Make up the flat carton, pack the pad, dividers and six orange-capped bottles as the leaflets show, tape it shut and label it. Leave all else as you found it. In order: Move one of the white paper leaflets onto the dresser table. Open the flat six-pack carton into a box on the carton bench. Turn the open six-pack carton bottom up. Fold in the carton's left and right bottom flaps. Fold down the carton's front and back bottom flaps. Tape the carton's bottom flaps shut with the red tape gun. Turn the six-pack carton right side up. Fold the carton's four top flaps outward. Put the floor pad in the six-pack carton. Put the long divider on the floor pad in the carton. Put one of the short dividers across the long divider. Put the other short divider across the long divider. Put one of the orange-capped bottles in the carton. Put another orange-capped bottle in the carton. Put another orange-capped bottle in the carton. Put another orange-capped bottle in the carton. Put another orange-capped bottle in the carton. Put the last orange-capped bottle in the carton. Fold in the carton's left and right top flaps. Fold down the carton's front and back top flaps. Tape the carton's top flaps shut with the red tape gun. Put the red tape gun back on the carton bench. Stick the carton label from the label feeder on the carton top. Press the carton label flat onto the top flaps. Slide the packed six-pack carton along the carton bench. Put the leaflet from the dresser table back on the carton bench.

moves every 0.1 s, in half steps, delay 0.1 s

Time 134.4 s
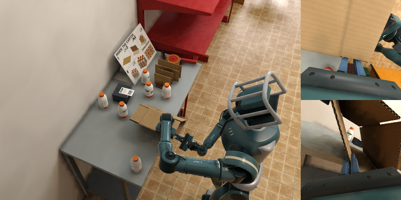C552 R531888484415497553544439566003e627870509 L518863461499600499590500456017e518790389

R502492499479496511500 L517480536
R503492501481496512500 L517482536500500500500
R503492501481496512500 L518482538
R503492501481498512500 L518484538
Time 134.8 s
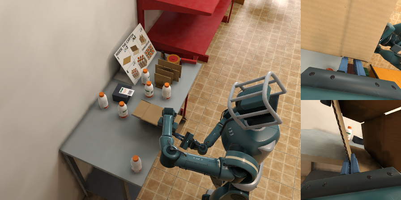C552 R532887486415499553547454575003e628870510 L521859468499600498590500456017e519788395

R503494501479498513500 L518486538
R503494501481498512500 L518488538
R503494501481496510500e502498510 L518488538
R503494501481496510500 L519490540
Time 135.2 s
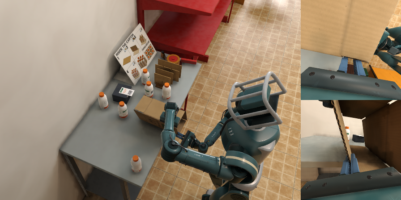C552 R533886487415501553550470581003e630870511 L525856475499600498590500456017e521787402

R503496501479498513500 L519492540e514492538
R501494502479498513500 L519494540
R503494501481498512500 L519496540
R503494501481496512500 L518498538
